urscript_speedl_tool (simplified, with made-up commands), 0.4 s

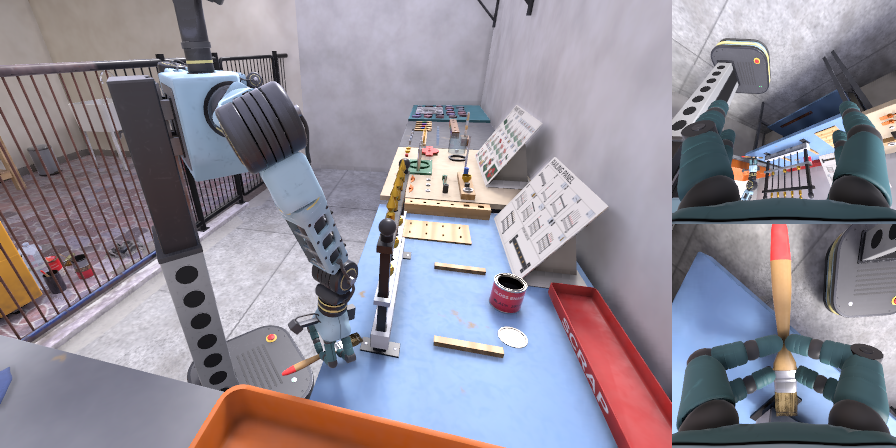R -34 590 492, -10 99 -4, -45 -1 89, 1, tips 19 -9 107, 19 9 108, -19 18 108, -19 -16 108. L -305 314 1403, 20 93 -32, 84 0 54, 112, tips 18 66 131, 19 -66 131, -19 -66 131, -19 66 131. Base. Camera 618, -1 47 88, 100 3 0

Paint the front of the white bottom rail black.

right: speedl(in_tool([-0.019, 0.024, -0.001, 0.00, 0.00, 0.00]), a=5)
right: rq_move(255)
right: set_thumb([0.000, 0.000, 0.000])
right: set_index([0.000, -0.002, -0.002])
right: set_middle([0.000, 0.000, 0.000])
right: set_ring([0.000, 0.000, 0.003])
left: speedl(in_tool([0.000, 0.000, 0.000, 0.00, 0.00, 0.00]), a=5)
left: rq_move(0)
left: set_thumb([0.000, 0.000, 0.000])
left: set_index([0.000, 0.000, 0.000])
left: set_middle([0.000, 0.000, 0.000])
left: set_ring([0.000, 0.000, 0.000])
set_base([0.000, 0.000, 0.000])
